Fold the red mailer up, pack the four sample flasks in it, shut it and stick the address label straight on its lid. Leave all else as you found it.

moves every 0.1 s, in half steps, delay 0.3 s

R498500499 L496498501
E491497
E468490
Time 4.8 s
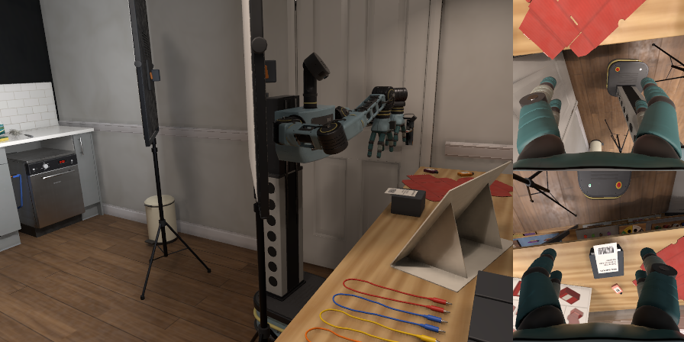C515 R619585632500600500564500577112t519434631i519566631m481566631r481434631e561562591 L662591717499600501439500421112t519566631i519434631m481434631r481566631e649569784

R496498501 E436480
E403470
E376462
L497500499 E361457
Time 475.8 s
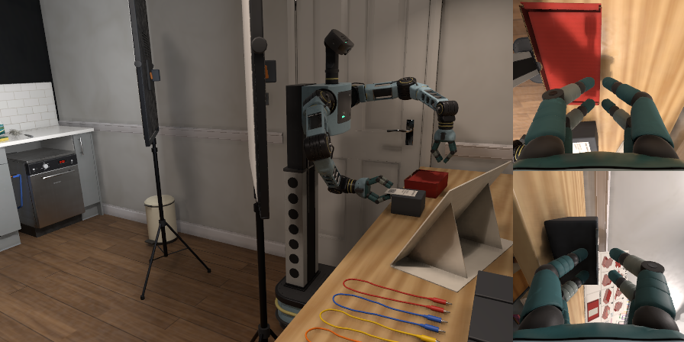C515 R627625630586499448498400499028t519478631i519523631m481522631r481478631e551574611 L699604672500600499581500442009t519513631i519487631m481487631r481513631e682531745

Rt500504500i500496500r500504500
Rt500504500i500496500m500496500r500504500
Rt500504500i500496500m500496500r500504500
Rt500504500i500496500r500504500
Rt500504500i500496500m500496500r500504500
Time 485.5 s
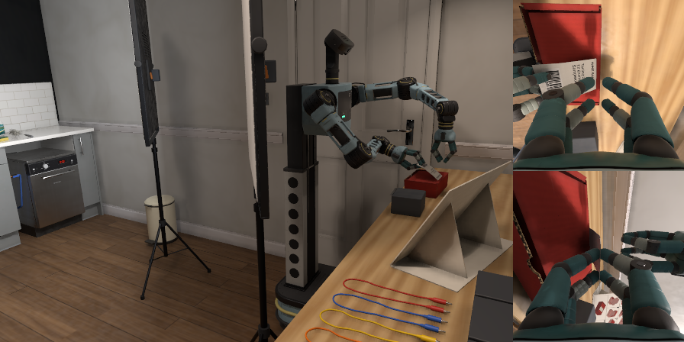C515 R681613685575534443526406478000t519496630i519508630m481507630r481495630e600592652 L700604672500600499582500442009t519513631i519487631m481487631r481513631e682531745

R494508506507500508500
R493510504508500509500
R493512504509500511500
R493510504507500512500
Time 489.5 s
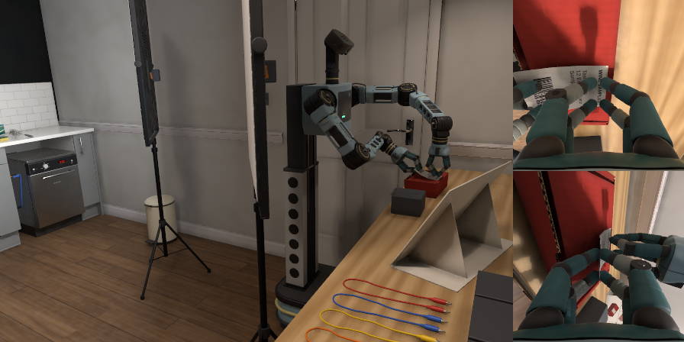C515 R679619687567554449542416466000t519496630i519508630m481507630r481495630e598594654 L696621674499600499581501442003t519510631i519491631m481491631r481509631e683538745

L497510499
L496510500
L496510500
L497510502
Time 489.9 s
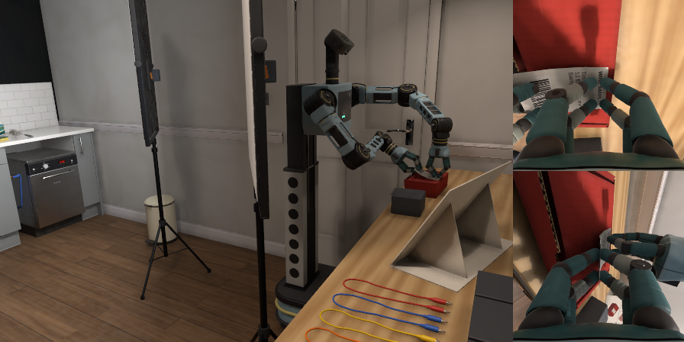C515 R679619687567554449542416466000t519496630i519508630m481507630r481495630e598594654 L696623674499600499581501442003t519510631i519491631m481491631r481509631e683539744

hold
L498498501
Lt500501501r500501501
hold
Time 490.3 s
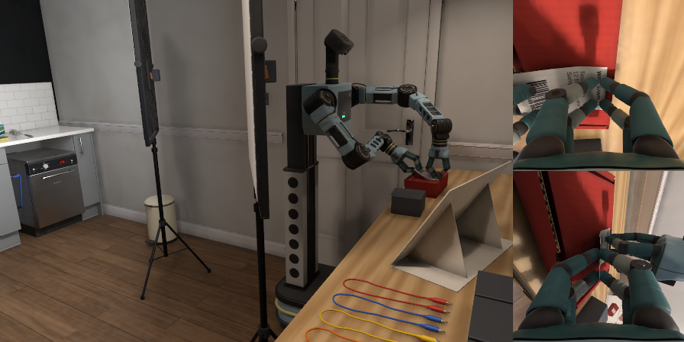C515 R679619687567554449542416466000t519496630i519507630m481507630r481496630e598594654 L696624674499600499582500442002t519509631i519490631m481491631r481509631e683540744

Lt500501501
Lr500502500
hold
Rt500505498i500492497m500491496r500507497 Lt500502500r500501500
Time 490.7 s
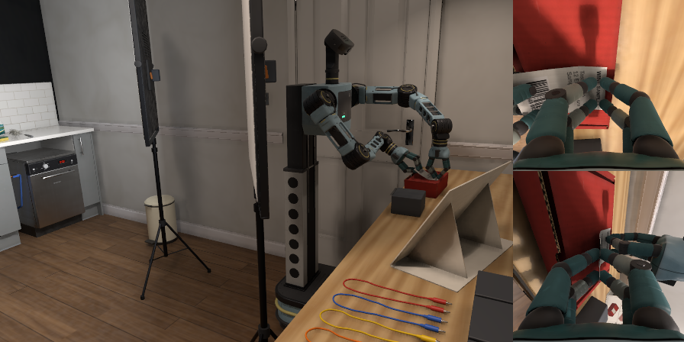C515 R679619687567554449542416466000t519496630i519507630m481507630r481495630e598594654 L696623674499600499581500442003t519509631i519490631m481491631r481509631e683540744

Rt499500500i500501500m500499500r500499500 L498502501
Rt500498500i500502500m500502500r500498500 Lr500499500
Rt500496500i500504500m500504500r500496500
Rt500492500i500506500m500507500r500494500
Rt500491500i500505500m500505500r500492500 Lt500501501
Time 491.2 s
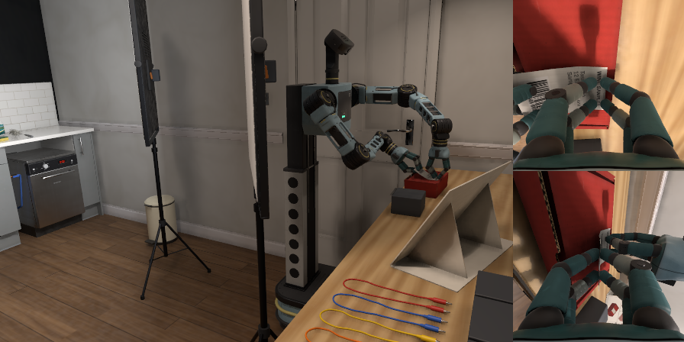C515 R679619687567554449542416466000t518495630i519509630m481507630r481494630e598594654 L696623674499600499581501442003t518510631i519490631m481491631r481511631e683540744

Rt500492501i500502501r500492501
Rt500494501r500494501
Ri500502501m500501501 Lt500502501
R493496504t500503499i500497499m500496499r500505499 L497502499
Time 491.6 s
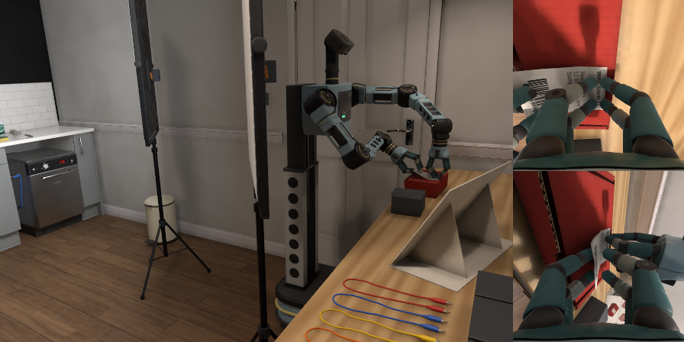C515 R679619687567554449542416466012t518486631i519514630m481513630r481487630e598594654 L696623674499600499581500442003t518509631i519490631m481491631r481510631e683540744

R488490507t500509497i500492497m500491497r500512496
R480484514t500512496i500487494m500486494r500516494
R473480518t500507497i500491496m500491496r500510496
R469478522t500503499i500497499m500497499r500504498
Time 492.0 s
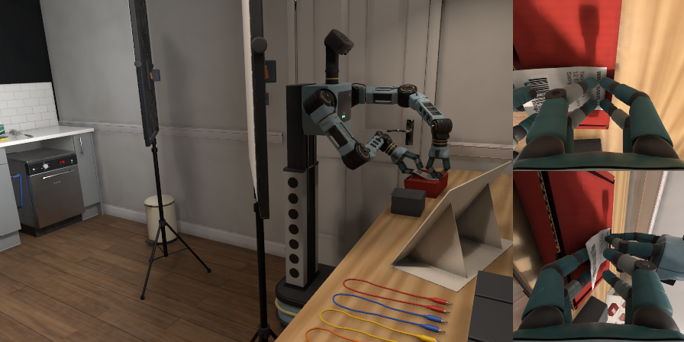C515 R679619687567554449542416466012t518485631i519513631m481512630r481486631e598594654 L696624674499600499581500442003t518509631i519490631m481491631r481510631e683540744

R469476522t500500501i500502501m500499500r500501500 Lt501500500
R473480520t500499501i500503502m500501501r500499501 Lt500499499
R479482516t500498502i500503502m500501501r500498502
R485488511t500498501i500504502m500502501r500498502 Lm500499501
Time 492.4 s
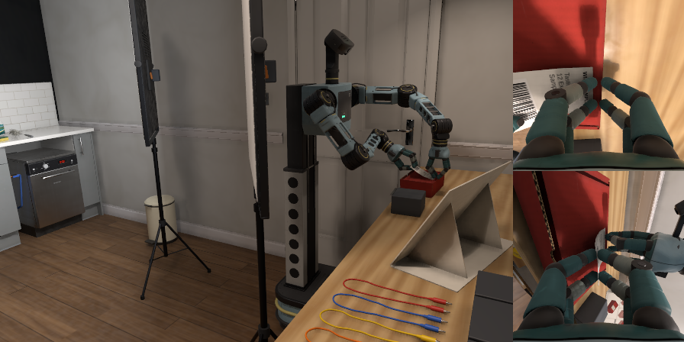C515 R675616690567554449542416466000t518492629i519506628m481506628r481493628e597594654 L696624674499600500582501442005t518511632i519490631m481491631r481509631e683540744

Rm500503501r500498501
Rt500498500i500503501r500498500
hold
Rm500502501
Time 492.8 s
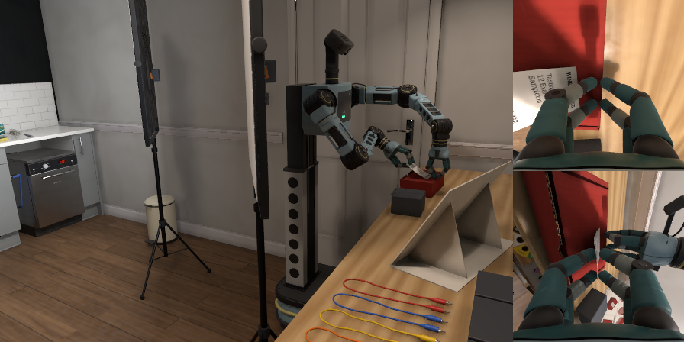C515 R672613693567554449542416466004t518490631i519510630m481508629r481491630e597595656 L696624674499600499581501442003t518510631i519490631m481491631r481509631e682540744

Ri500501500 L498500501
Ri500501500r500499500
hold
R498498501t500502499i500498499m500497499r500502499 L498498501
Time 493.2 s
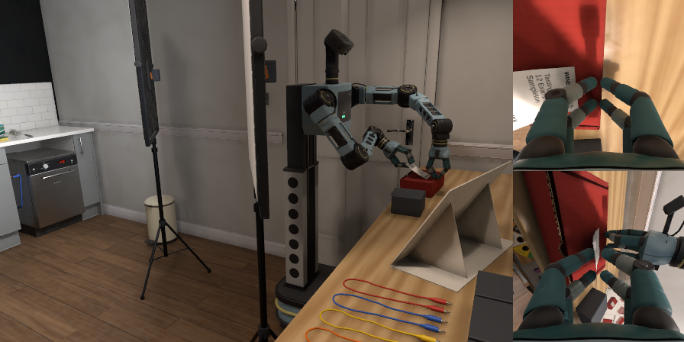C515 R672613693567554449542416466007t518488631i519512630m481510630r481489630e597595656 L696624674499600499581501442004t518510631i519490631m481491631r481509631e683540744

R498496501498500497500t500503499i500495498m500495498r500505498 L498494501
R498492501494500494500 L497488502499500498500
R497490499492500491500r500503499 L495482503
R497488499491500489500t500502500 L494478501
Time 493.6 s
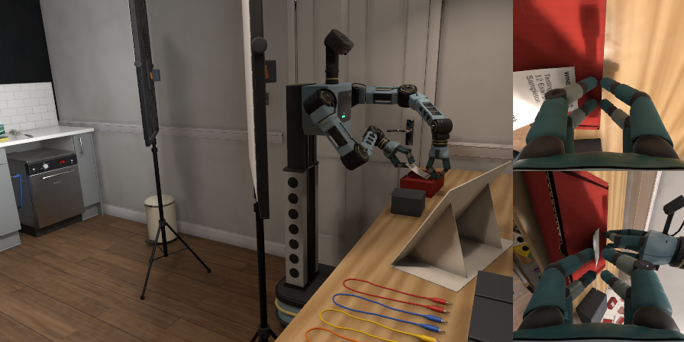C515 R672613693567554449542416466005t518489630i519511630m481509630r481490630e597595656 L696624674499600499581501442004t518510631i519490631m481490631r481509631e683540744

R497488499491502489500m500498499r500501500 L492476502499502498500
R499488498490502487500i500499500 L494474501
R501490497490502487500m500497499r500502500 L495474503499502498500
R504492495490500487500i500498500 L495472503
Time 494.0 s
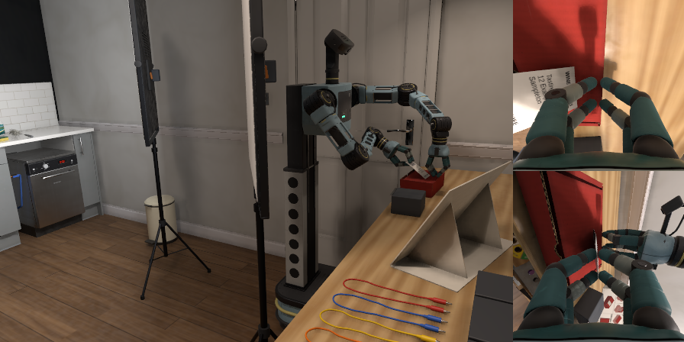C515 R672611693570548446537412470000t518492630i519508629m481507629r481492629e598594656 L695620674500600499581500442004t518510631i519490631m481490631r481509631e683538745

R506496494491500489500m500497499r500503500 L493472504
R508500491495500491500t500501500e507492492 L493472504499502498500
R515502487497500495500m500496499 L493476504
R521502481 L494478501
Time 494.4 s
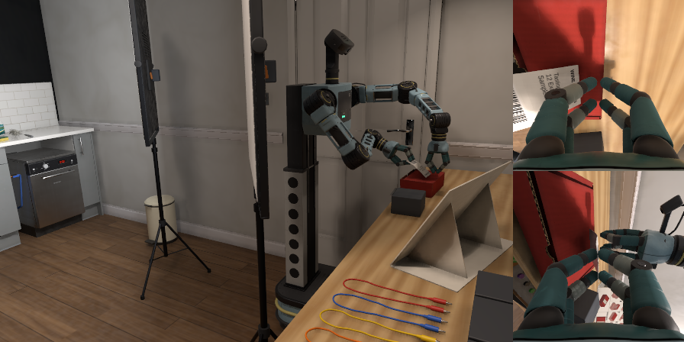C515 R673609692572540443530408475000t518492630i519507629m481507629r481492630e598594656 L695616675500600498581498441004t518510631i519490631m481490631r481509631e684535747

R525502479 L494480501
R523502480 L496484500
hold
L497494499499500498500
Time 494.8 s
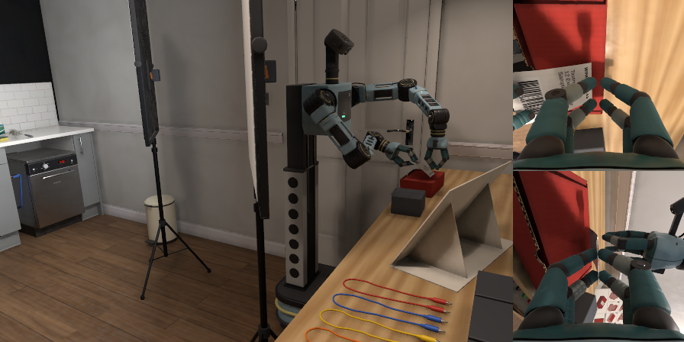C515 R675610690573537443528407476000t518492630i519507629m481507630r481493630e599593655 L694613675501600497580498441004t518510631i519490631m481490631r481509631e684533748

hold
hold
L498498501500500500500
Ri500498499m500496498
